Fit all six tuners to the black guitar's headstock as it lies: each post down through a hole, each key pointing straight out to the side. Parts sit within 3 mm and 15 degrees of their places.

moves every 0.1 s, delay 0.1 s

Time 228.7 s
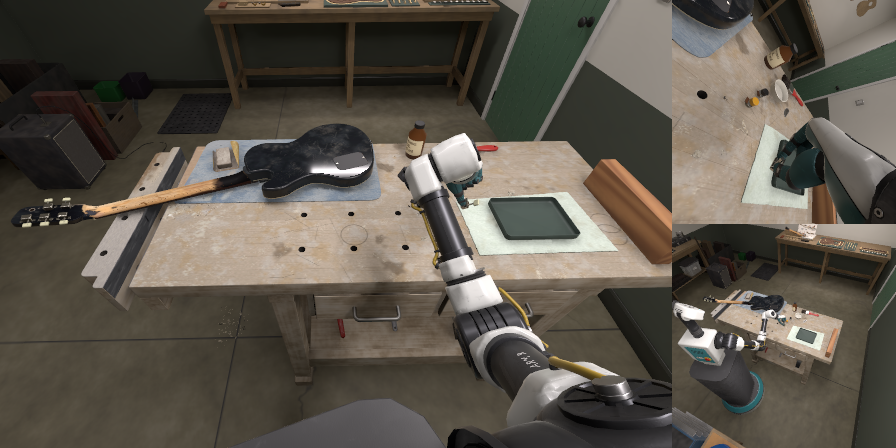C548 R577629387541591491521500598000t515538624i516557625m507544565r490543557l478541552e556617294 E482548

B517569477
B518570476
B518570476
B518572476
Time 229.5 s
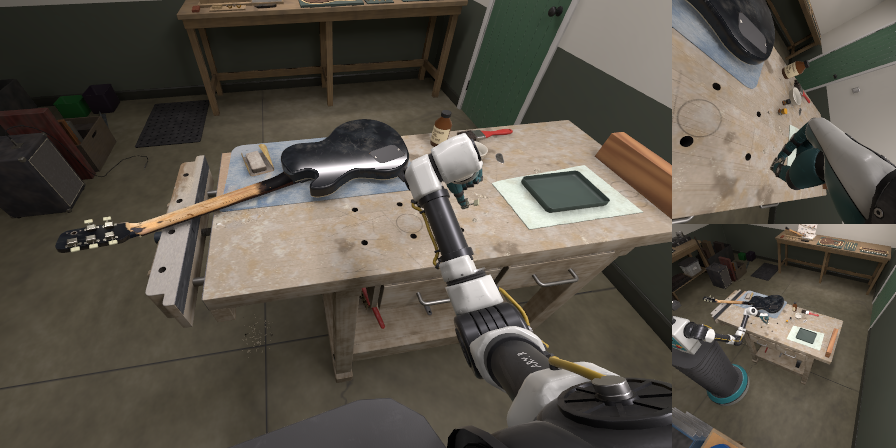C548 R577629387541591491521500598000t515538624i516557625m507544565r490543557l478541552e556617294 E482548

B518572476
B519572476
B518572476
B517571476
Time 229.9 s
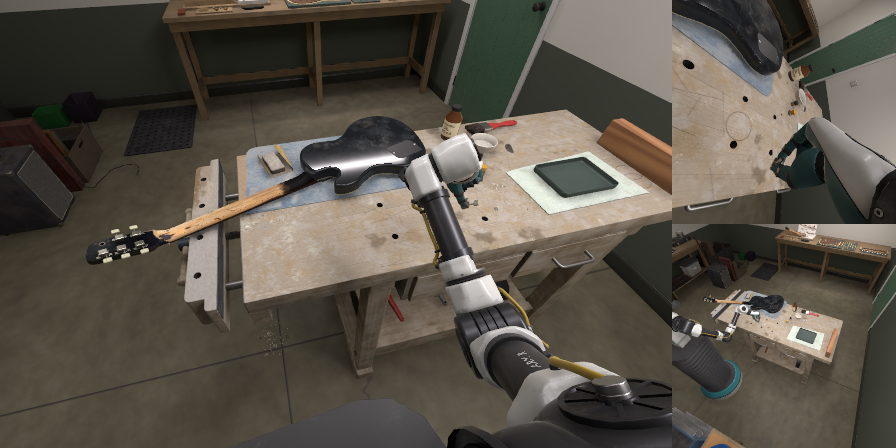C548 R577629387541591491521500598000t515538624i516557625m507544565r490543557l478541552e556617294 E482548

B518571476
B518569477
B517569477
B517568477
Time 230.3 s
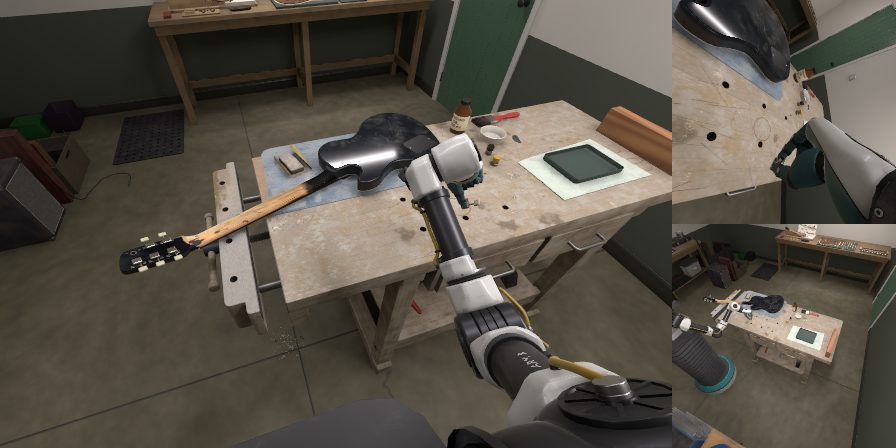C548 R577629387541591491521500598000t515538624i516557625m507544565r490543557l478541552e556617294 E482548

B517566477
B516566478
B515564479
B515560480
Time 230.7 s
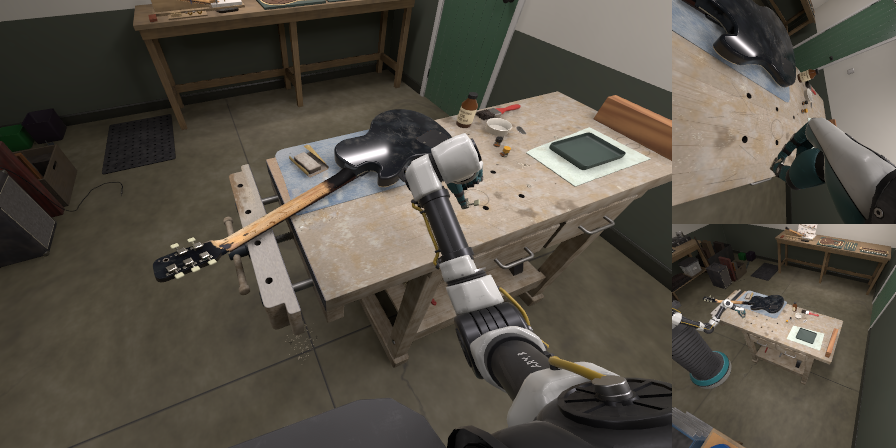C548 R577629387541591491521500598000t515538624i516557625m507544565r490543557l478541552e560617295 E482548

B515559480
B514557480
B513556481
B513553482
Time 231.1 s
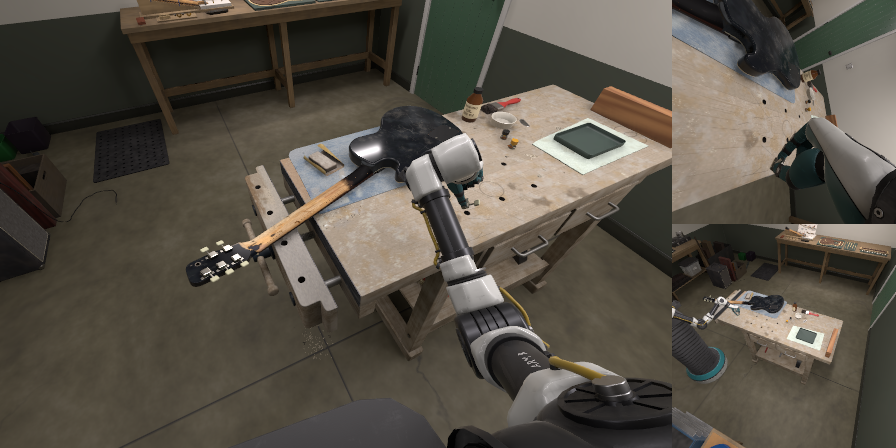C548 R577629387541591491521500598000t515538624i516557625m507544565r490543557l478541552e557616294 E482548

B512550484
B512547485
B511545485
B510541486
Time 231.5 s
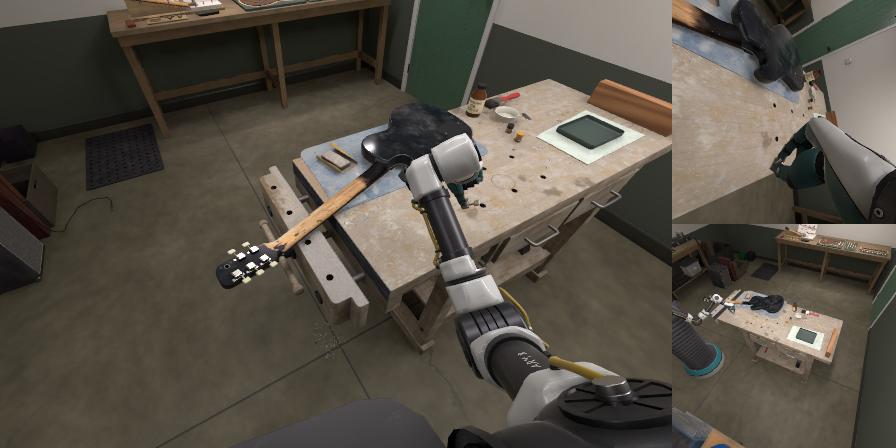C548 R577629387542591491521500598000t515538624i516557625m507544565r490543557l478541552e560617295 E482548

B509538487
Rt499506498 B509536488
B508534489
B507530490
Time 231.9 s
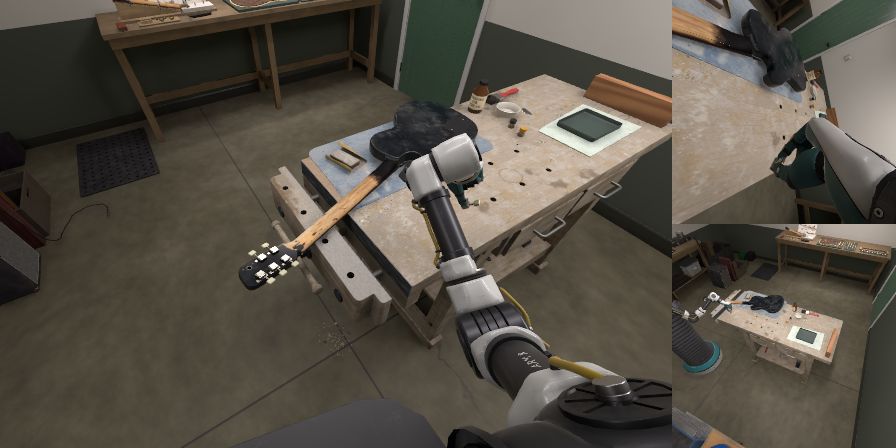C548 R577629387541591491521500598000t515537624i516557625m507544565r490543557l478541552e559617295 E482548

B506527491
B505523492
B505520493
B504516494
